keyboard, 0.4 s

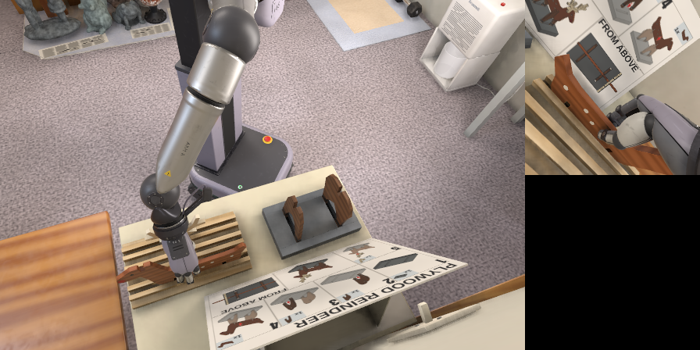R -120 731 209, -1 100 -1, 34 0 -94, 6, tips 13 27 105, 18 45 106, 3 46 105, -11 44 103. Base. Camera 794, 3 85 52, 100 -4 0

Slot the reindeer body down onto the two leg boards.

> r25 s1 x6 thumb 0 4 -1 index 0 -2 -1 middle 0 -1 -1 ring 0 -1 -1
